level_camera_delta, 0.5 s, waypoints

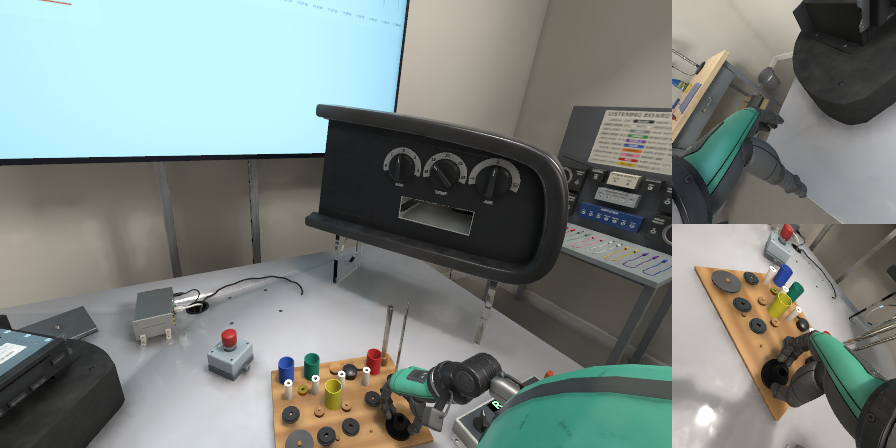R 164 580 418, 1 100 -1, -71 1 71, 34, tips 15 22 124, 24 71 125, 6 71 125, -10 40 66, -22 39 60. L -483 491 26, 1 100 -1, 97 -1 -23, 96, tips 15 12 123, 21 -106 124, 4 -106 125, -13 -107 122, -28 -104 102. Base. Head -42 18. Camera 1379, 2 37 93, 100 -6 0

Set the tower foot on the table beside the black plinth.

R500503500500500500479t500512500i500489500m500487500r500500500l500500500 L500500500 B500500500
